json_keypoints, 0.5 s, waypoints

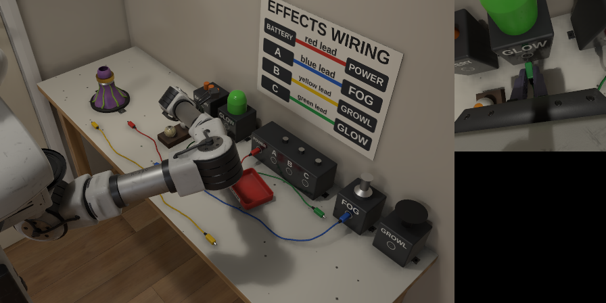R 798 137 52, 64 0 -77, 0 -100 0, 12. Base. Camera 130 -705 923, 48 57 -67, 76 -65 -1
{"arm": {"points": [721.5, 136.4, 144.3, 797.8, 152.8, 51.8, 797.9, 121.1, 51.7]}, "base": [0.0, 0.0, 0.000]}

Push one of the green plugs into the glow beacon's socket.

{"arm": {"points": [740.6, 135.1, 144.0, 817.0, 145.8, 51.5, 817.0, 125.8, 51.4]}}
